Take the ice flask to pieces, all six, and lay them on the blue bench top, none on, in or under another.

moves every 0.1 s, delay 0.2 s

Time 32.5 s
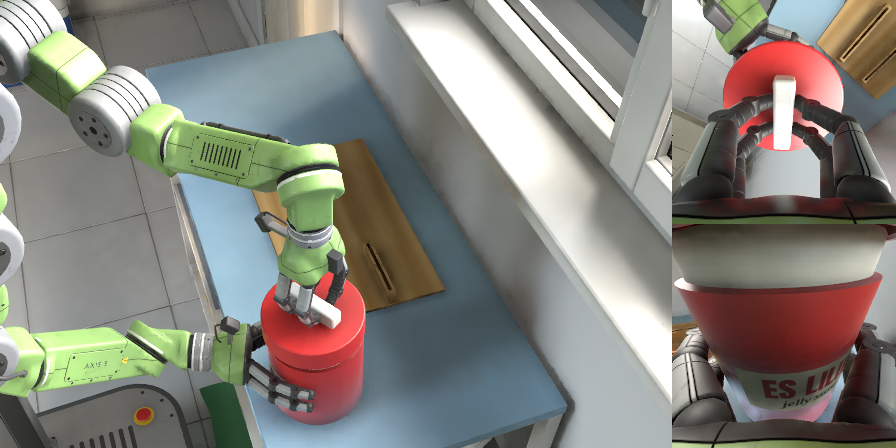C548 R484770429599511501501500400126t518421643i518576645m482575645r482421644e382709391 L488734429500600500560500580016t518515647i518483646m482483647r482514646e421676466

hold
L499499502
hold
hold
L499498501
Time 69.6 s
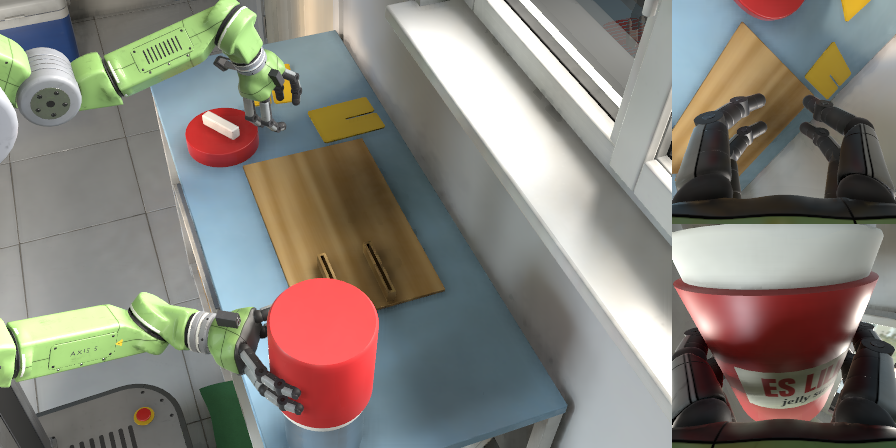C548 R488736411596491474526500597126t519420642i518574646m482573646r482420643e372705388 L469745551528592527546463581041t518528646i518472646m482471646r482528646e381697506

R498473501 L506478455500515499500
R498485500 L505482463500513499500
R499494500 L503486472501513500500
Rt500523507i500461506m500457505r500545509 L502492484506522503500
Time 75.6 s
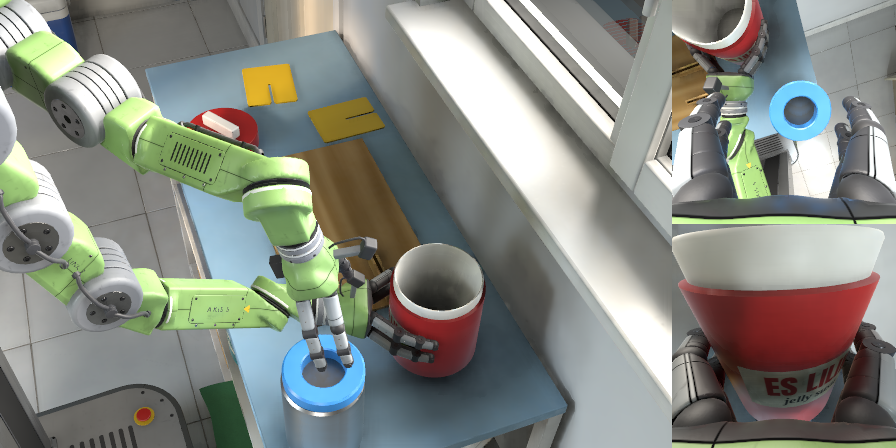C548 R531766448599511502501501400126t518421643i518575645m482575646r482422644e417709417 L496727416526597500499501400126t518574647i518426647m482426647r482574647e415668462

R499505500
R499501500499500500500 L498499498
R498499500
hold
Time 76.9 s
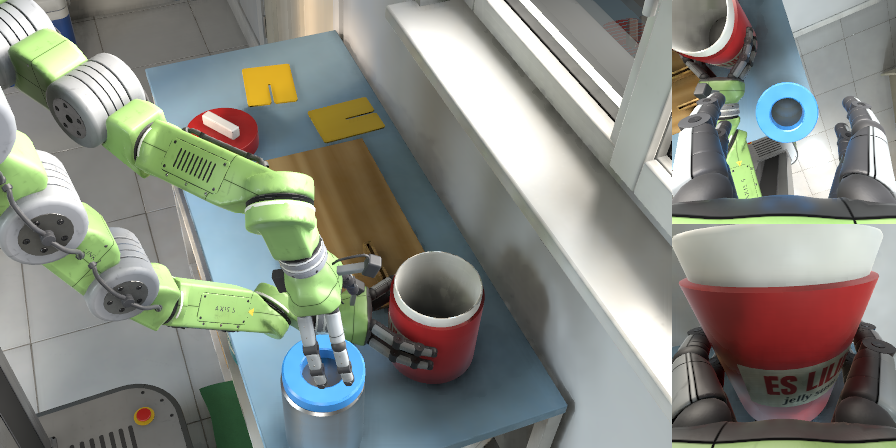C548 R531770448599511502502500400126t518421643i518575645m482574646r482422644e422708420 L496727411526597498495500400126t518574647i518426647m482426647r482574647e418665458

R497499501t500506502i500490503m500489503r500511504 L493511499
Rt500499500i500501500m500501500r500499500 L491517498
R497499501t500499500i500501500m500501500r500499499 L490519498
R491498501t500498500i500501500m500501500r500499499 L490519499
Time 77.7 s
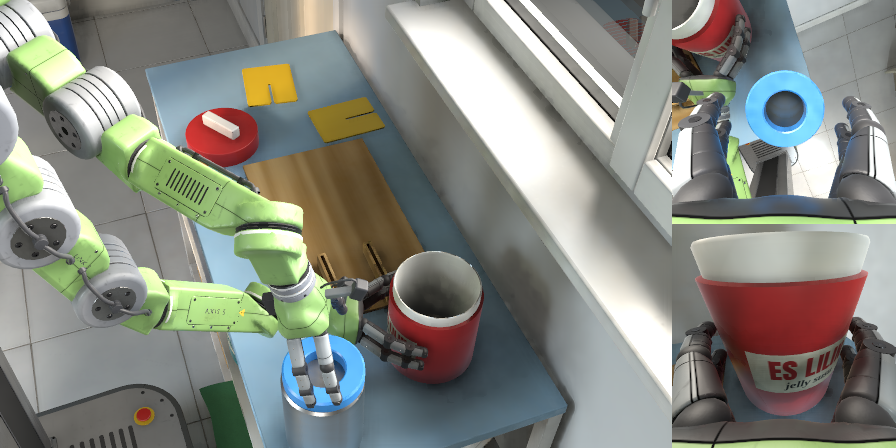C548 R527769448599511502501500400126t518418642i518578644m482577645r482419642e418709419 L492738410525597499495500400126t518574647i518426647m482426647r482574647e415670458

R464492522t500487489i500516489m500517489r500483490 L497512501
R467493525t500487489i500516489m500517489r500489493 L498512501
R472494524 L499512501
R478495520 L500510500
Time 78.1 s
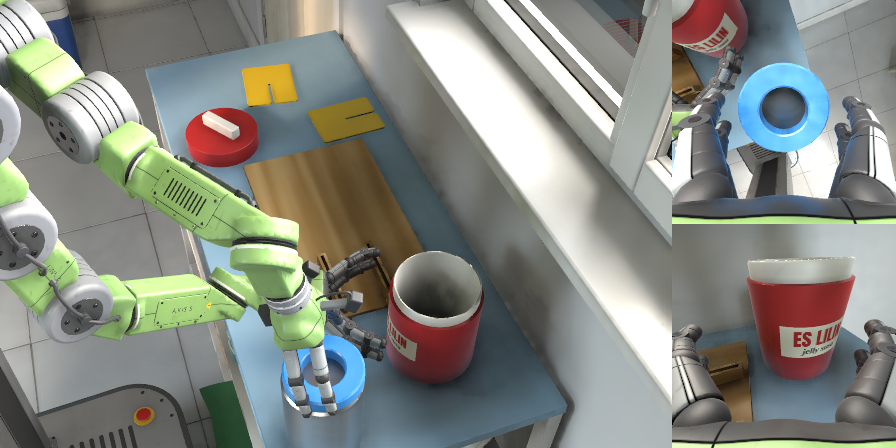C548 R512766455599511501501500400126t518405632i518594634m482594634r482400631e407711414 L491744410525597499495500400126t518574647i518426647m482426647r482574647e415672458

R483495515t500499499r500499499 L499508501
R490497508 L498505501
hold
hold
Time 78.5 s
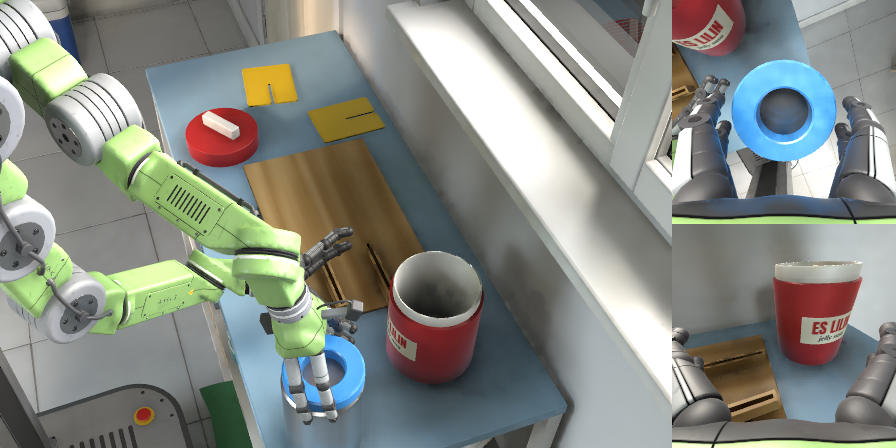C548 R504765462599510501501500400126t518399627i518602629m482602629r482398629e404711413 L491748410525597499495500400126t518574647i518426647m482426647r482574647e415672457

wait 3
R499499501
hold
hold
Lt500495500i500505500m500506500r500495500
Lt500489500i500511500m500511500r500489500
Lt500489500i500511500m500511500r500489500
Lt500491499i500510499m500510499r500490499
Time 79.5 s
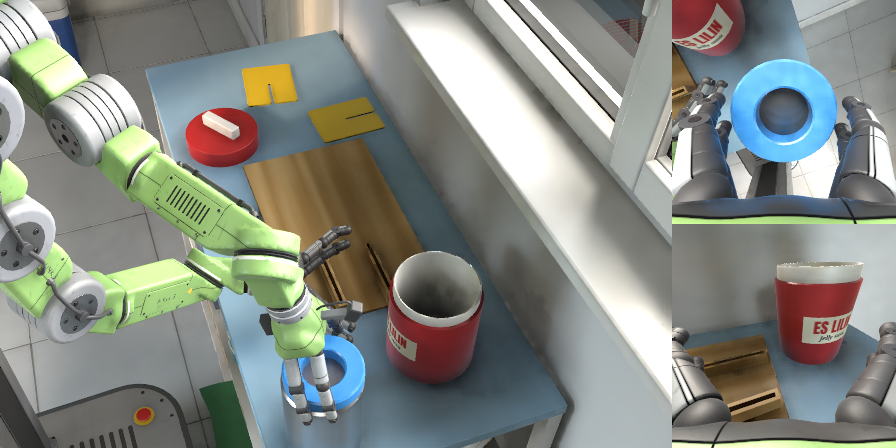C548 R504765462599510502501500400126t518399627i518602629m482602629r482398629e404711414 L491748410526597498495500400126t518572647i518428647m482427647r482572647e415673457

Lt500494499i500509499m500509499r500491499
Lt500500502i500507502m500507502r500494502
Lt500489504i500523503m500523503r500478503
R498499501 L499496500t500477504i500538501m500538501r500461501
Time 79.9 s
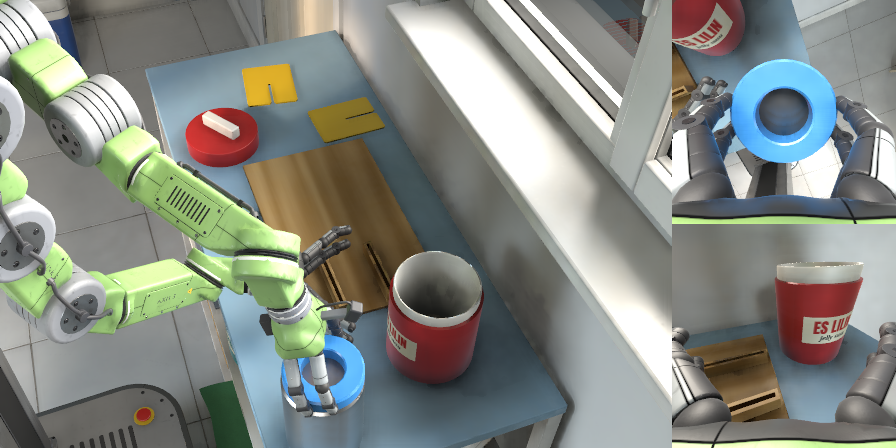C548 R504765462599510502501500400126t518399627i518602629m482602629r482398629e404711414 L491749410526597499495500400108t518562646i518438646m482438646r482562646e415673457

L498488500t500474502i500540499m500540499r500457499
L499477501r500457499
L499464502
L499455505500499500500
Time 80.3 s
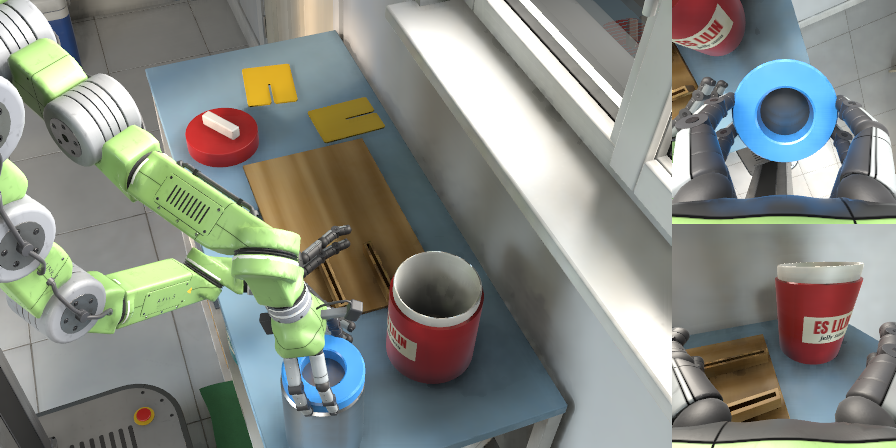C548 R504765463599510502502500400126t518399627i518602629m482602629r482398629e404711414 L491747410526597498495500400106t518562648i518441647m482441647r482562647e415672458

L498452517500497501500
L497457531500494501500
L497471546500491502500
L497484555500489503500
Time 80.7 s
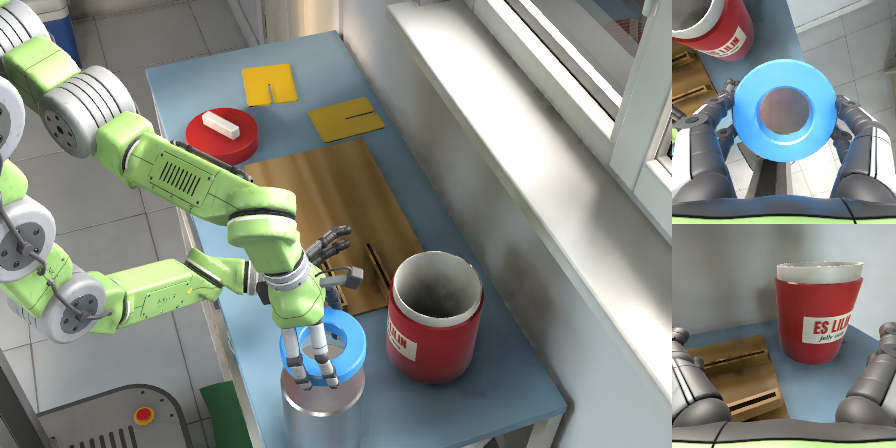C548 R504765462599510502502500400126t518399627i518602629m482602629r482398629e404711414 L491731412526597498497499400105t519562648i518441647m482441647r482561647e413670460

L497493559500488503500
L497496560500487502500
R499499500 L496498560500487502500
L496498560500487502500
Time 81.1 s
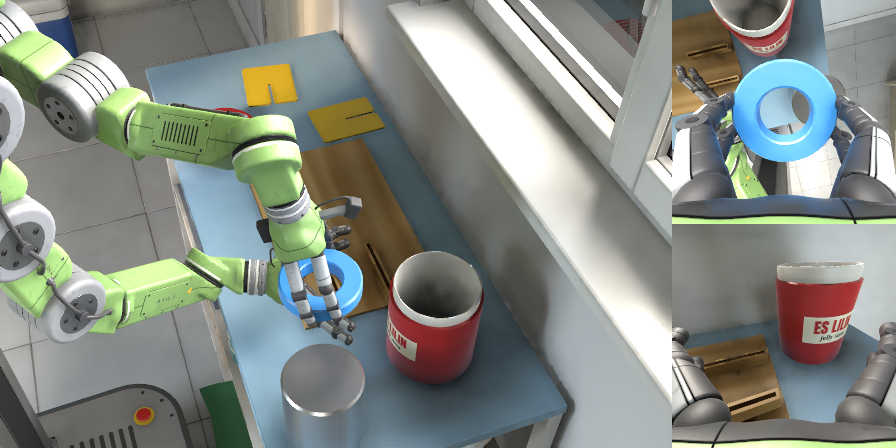C548 R504765463599510502502500400126t518399627i518602629m482602629r482398629e404711414 L490722433523597500511498401105t519562648i518441647m482441647r482561647e409673471

L496498559500487503500
L495498560500488503500
L493500560500488502500
L491502560500487502500
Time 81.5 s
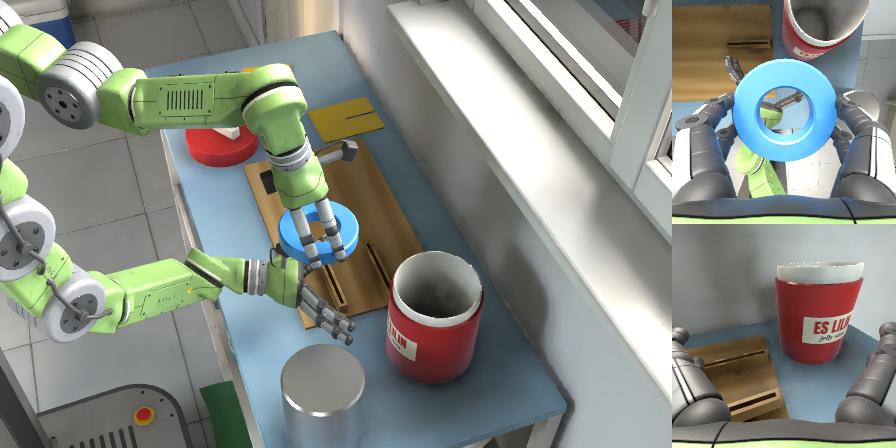C548 R504765463599510502502500400126t518399627i518602629m482602629r482398629e404711413 L489722457521598503529497404105t519562648i518441647m482441647r482561647e405677482

L488503558501487502500
L486505558501487502500
L483507557501487501500
L480509556501487501500
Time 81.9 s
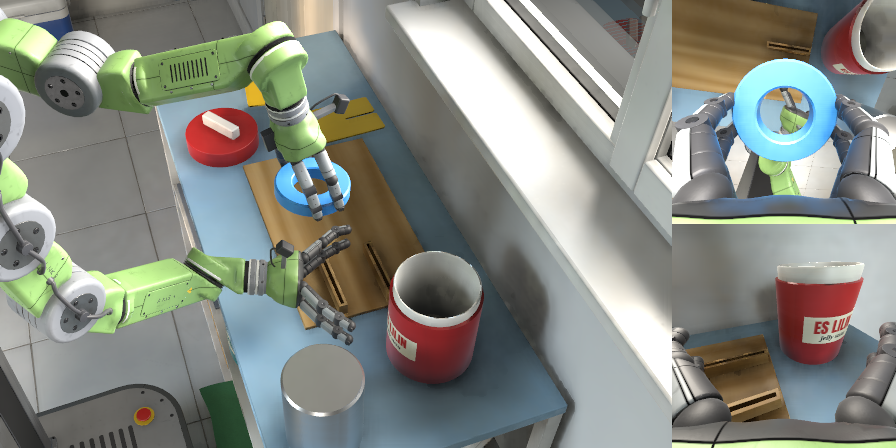C548 R504765463599510502502500400126t518399627i518602629m482602629r482398629e404711413 L485722482517598506545497411105t519562648i518441647m482441647r482561647e401679492

L477511553501487502500
L475513552501487502500e482505514
L474514551501487501500e481506512
L473515551501487501500e481507511
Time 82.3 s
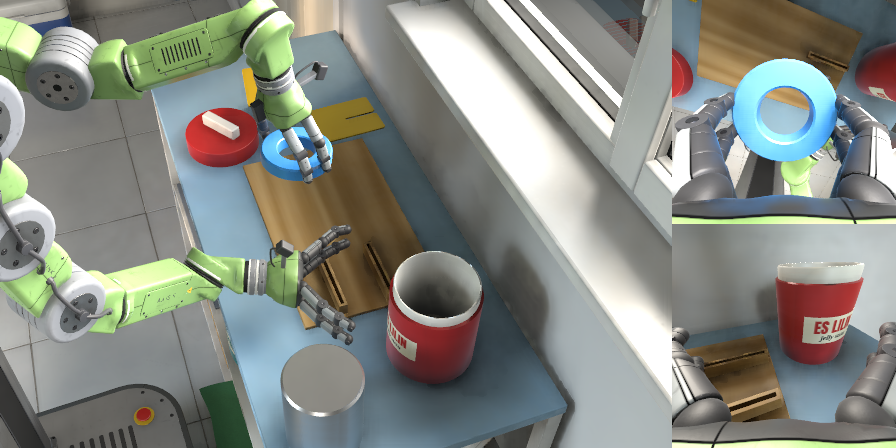C548 R504765463599510502502500400126t518399627i518602629m482602629r482398629e404711413 L478726505514599509561498420105t519562648i518441647m482441647r482561647e393682499

L472515550501488501500e483507510
L472514549501488501500
L472515549501488501500
L473515549502487501500
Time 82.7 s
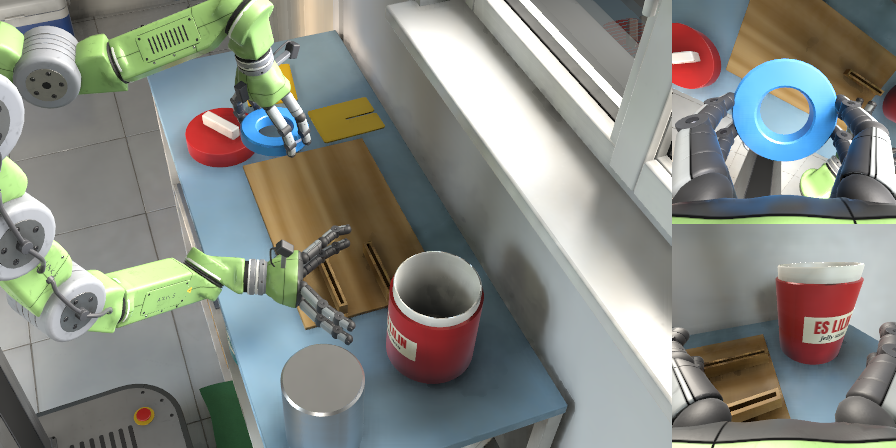C548 R504765463599510502502500400126t518399627i518602629m482602629r482398629e404711414 L467733526511599511574499433105t519562648i518441647m482441647r482561647e385685504

L473515549502487501500
L473514550502488501500
L472515549502488500500i501539499m501539499r501457499
L472514549502488500500
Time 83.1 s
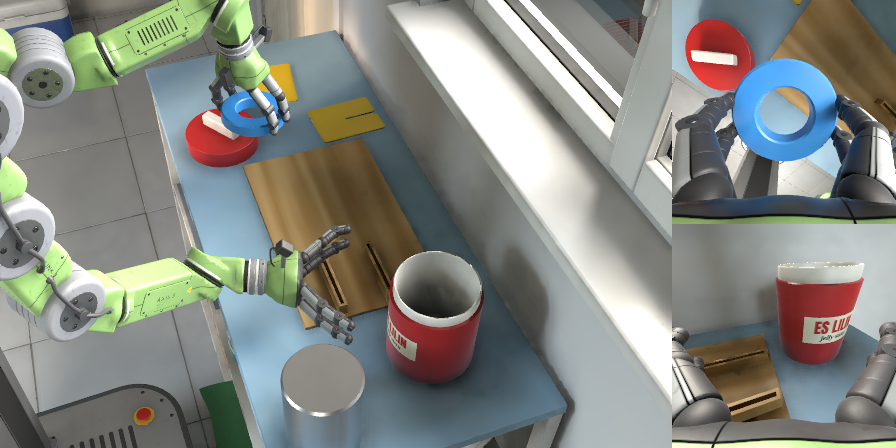C548 R504765463599510502502500400126t518399627i518602629m482602629r482398629e404711414 L455739547508599514585501447105t519562648i518441647m482441647r482561647e380688507

L472514549502488500500
L473514549502488500500
L473515549502487500500
L473514549502487500500
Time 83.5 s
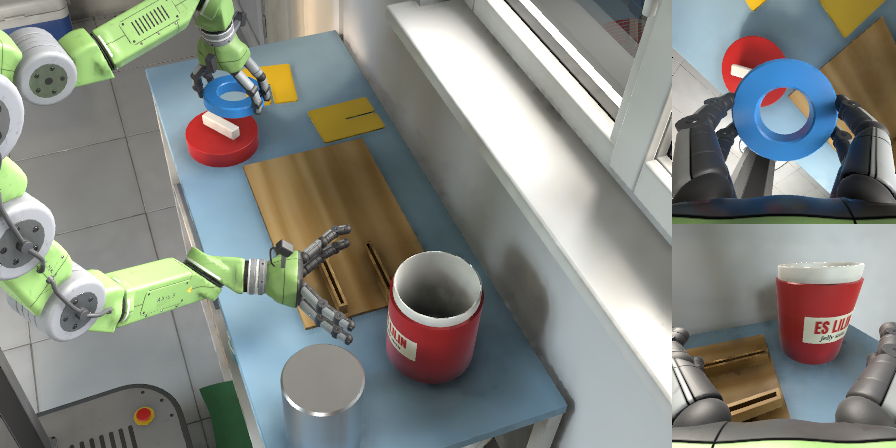C548 R504764463599510502502500400126t518399627i518602629m482602629r482398629e404711414 L444746567505599516593501462105t519562648i518441647m482441647r482561647e379690511

L473513549503488500500t499476502i501540499m501539499r501457499
L473514549503488500500i501540499m501539499r501457499
L473515548503488500500i501540499m501539499r501457499
L474517548503488500500i501540499m501539499r501457499
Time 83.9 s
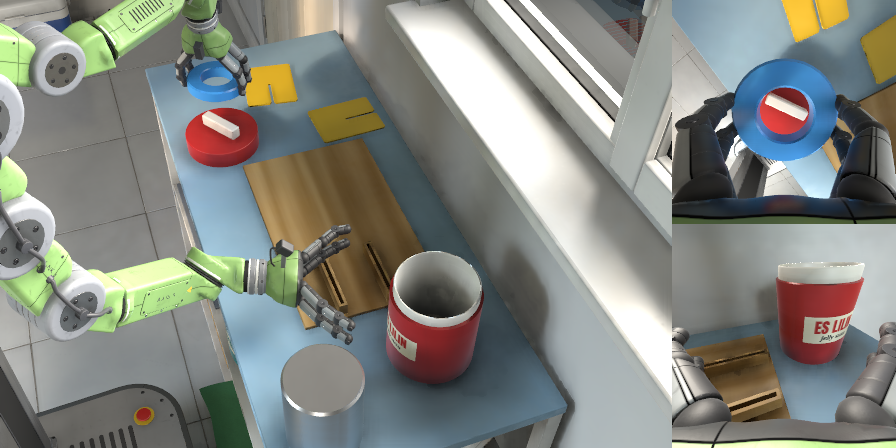C548 R504765463599510502502500400126t518399627i518602629m482602629r482398629e404711414 L432752588502598518598502480105t519562648i518441647m482441647r482561647e380691519

L476523545503487500500i501540499m501539499r501457499
L480529541503487499500i501540499m501539499r501457499
L485534533503488499500i501540499m501539499r501457499
L490535524503490499500i502540499m502539499r502457499
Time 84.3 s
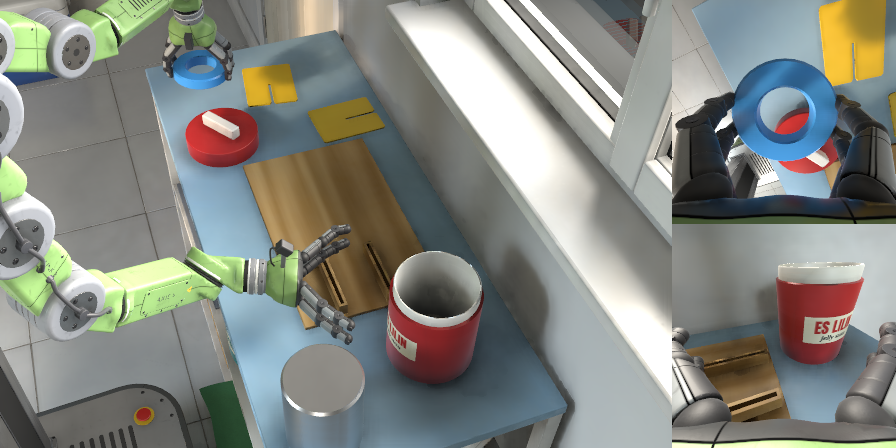C548 R503764463599510502502500400126t518399627i518602629m482602629r482398629e404711414 L421761608498598521600502497106t519562648i518441647m482441647r482561647e382691530

L494530515503492499500i502540499m502539499r502457499
L496524509503494499500i502540499m502539499r502457499
L498520505502496499500i502540499m502539499r502457499
L499518503502496500500i502540499m502539499r502457499
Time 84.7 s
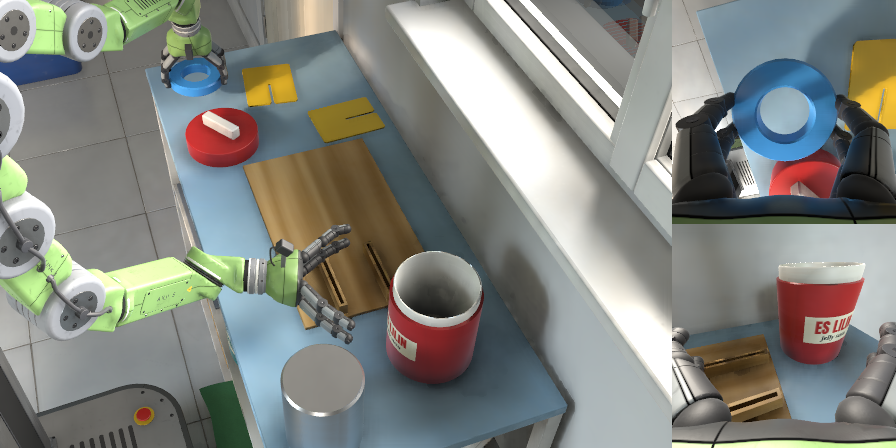C548 R504765463599510502502500400126t518399627i518602629m482602629r482398629e404711414 L416775620496597523599501513106t519562648i518441648m482441647r482561647e384691540

L500516502502496500500i502540499m502539499r502456499
L500514500501497499500i502540499m502539499r502456499
L500507499i502540499m502539499r502456499
L500501499i502540499m502539499r502456499
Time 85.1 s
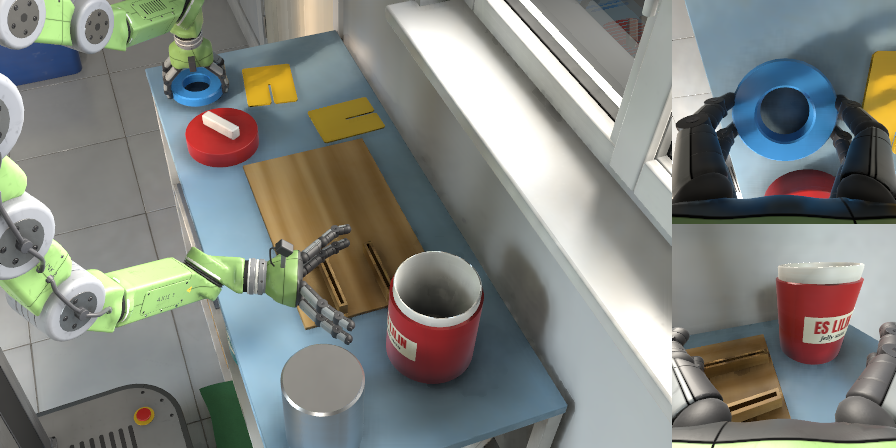C548 R503764463599510502502500400126t518399627i518602629m482602629r482398629e404711413 L415784622494597525598501519106t519562648i518441648m482441647r482561647e386690545

L499500498501500500500t498477501i502540498m502539498r502456498
Li502540499m502539499r502456499
Li502540499m502539499r502456499
R499498499 Lt499483503i502530501m502530501r502467501
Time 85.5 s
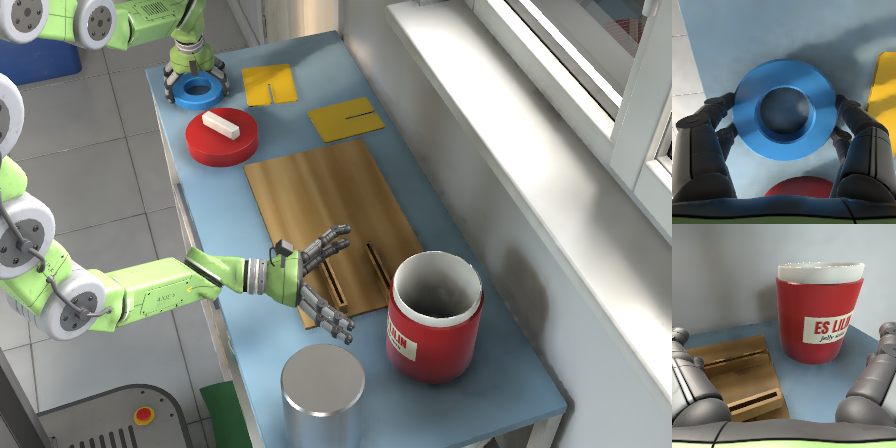C548 R503764463599510502501500400126t518399627i518602629m482602629r482398629e404711414 L416786622495597525598500520106t519562648i518441648m482441647r482561647e387690546

R496491499500500501500 Lt500494501i501510501m501510501r501489501
R492482499500500502500 L499498498t500501500i500499500m500499500r500501500
R489473499500500503500 L499488498t500501500i500499500m500499500r500501500
R486467499500500503500 L499475498t500501500i500498500m500498500r500501500
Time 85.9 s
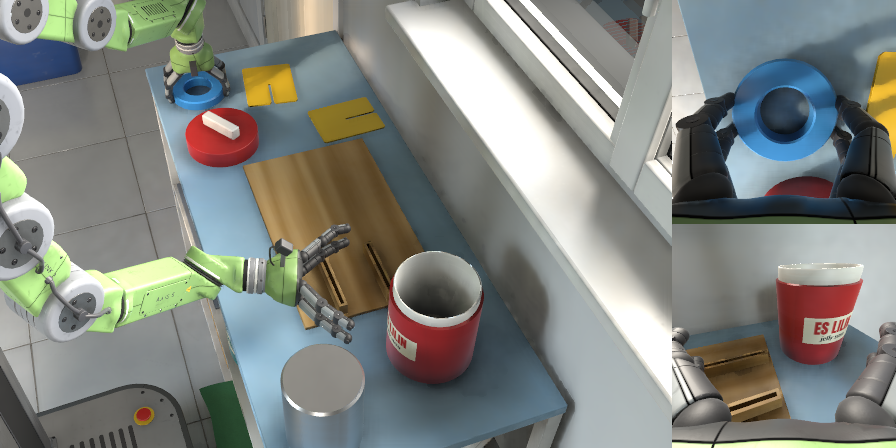C548 R503763463599511501501500400126t518399627i518602629m482602629r482398629e403711412 L416786622495597525598500520107t519563648i518440648m482441647r482562647e387690546

R484462499500500503500 L497462493502500498500t500502500i500498500m500498500r500501500
R484460498500500503500 L493459485502500496500t500506499i500494500m500494500r500505500
R485462498500500503500 L489462477503501495500t500509499i500490500m500489500r500509500
R487467499500500503500 L488467475503501494500i500491500r500508500
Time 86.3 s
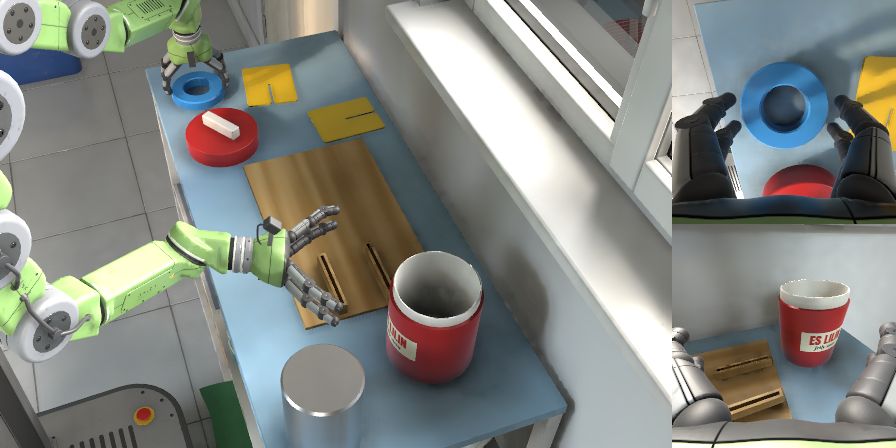C548 R498751463599516501502500400126t518399627i518602629m482602629r482398629e396710403 L415778621496596526598499520111t519565648i518438647m482438647r482564647e384692540

R489474500 L489475477502501494500m500494500r500505500
R492480500500500501500 L492481483502501495500i500498500
R496489499 L496490490
R499496499
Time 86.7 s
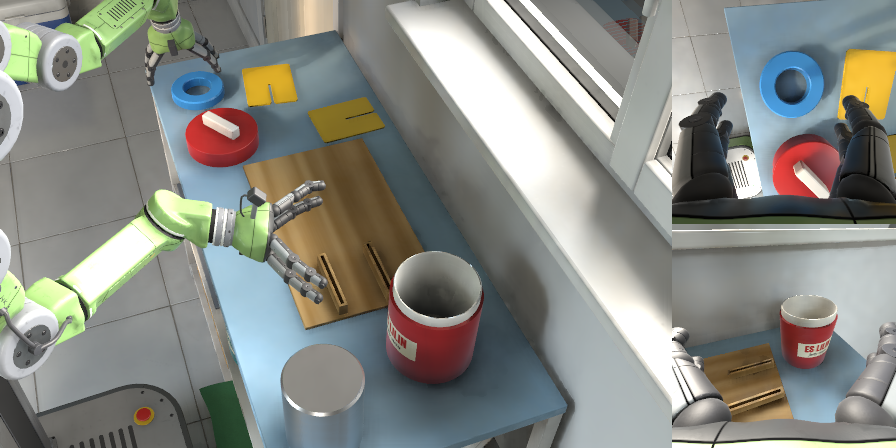C548 R492737463598520502502500400126t518399627i518602629m482602629r482398629e393708397 L411764612505595530598489519126t519574647i518427647m482427647r482573647e375696524

L500499499
hold
hold
hold
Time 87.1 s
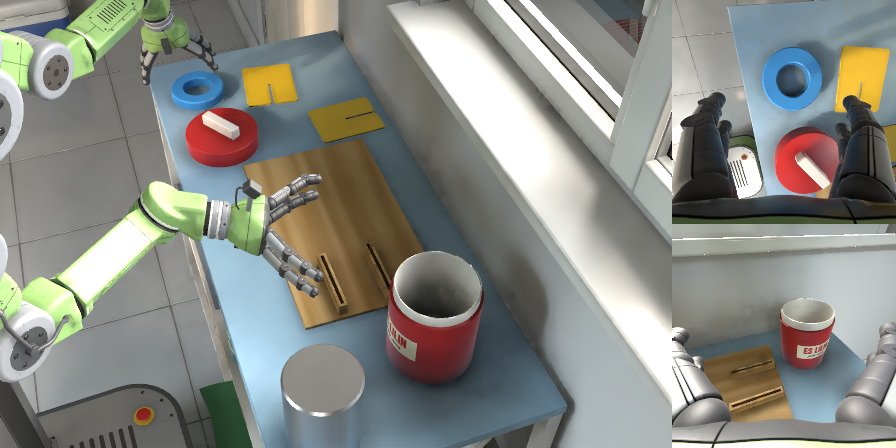C548 R491734463598521502502500400126t518399627i518602629m482602629r482398629e393707396 L410761610507595531598487518126t519574647i518426647m482426647r482574647e373697521

R499499497 L499499498
L499500497
hold
hold
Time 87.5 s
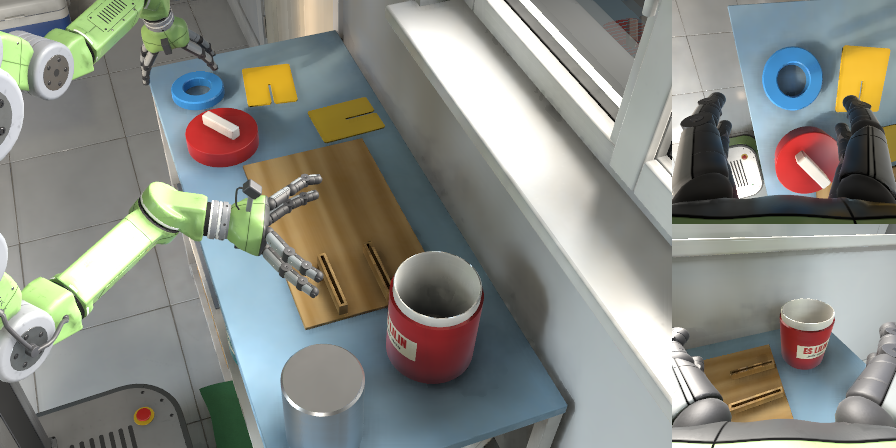C548 R491734462598521502502500400126t518399627i518602629m482602629r482398629e392707396 L410761610506595531598487518126t519574647i518426647m482426647r482574647e373697521

R499500498
hold
hold
hold
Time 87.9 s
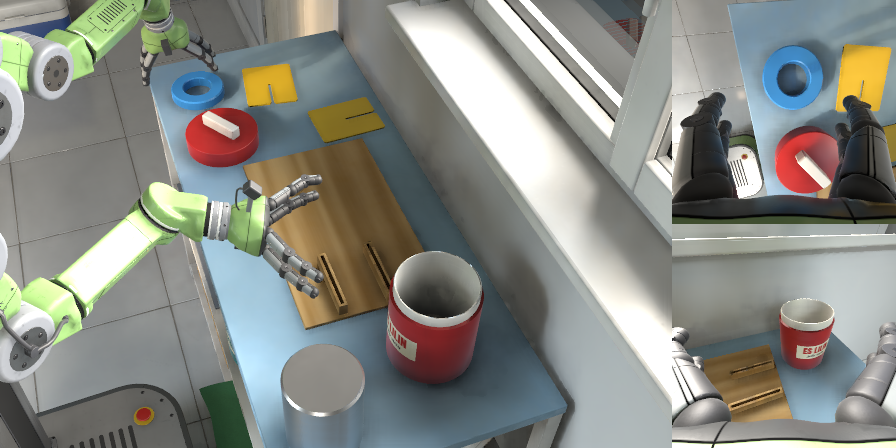C548 R491735462598521502502499400126t518399627i518602629m482602629r482398629e392707395 L410762609506595531598487518126t519574647i518426647m482426647r482574647e373697520

hold
hold
hold
hold
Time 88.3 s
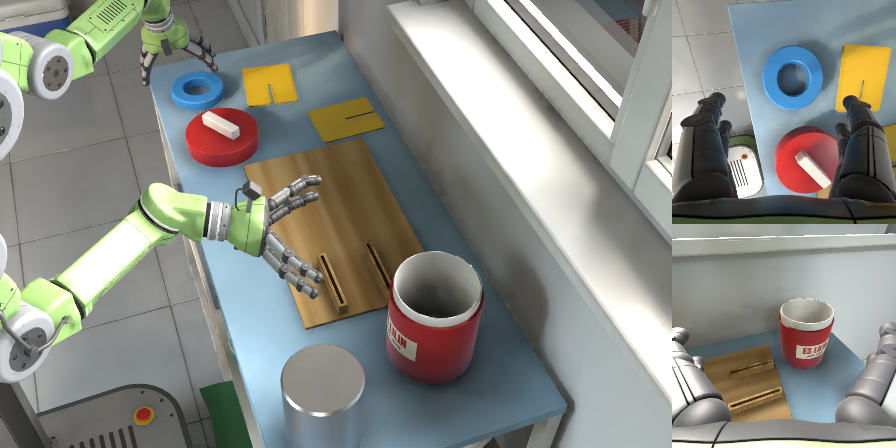C548 R491735462598521502502500400126t518399627i518602629m482602629r482398629e392707395 L410761609506595531598487518126t519574647i518426647m482426647r482574647e373697520

done
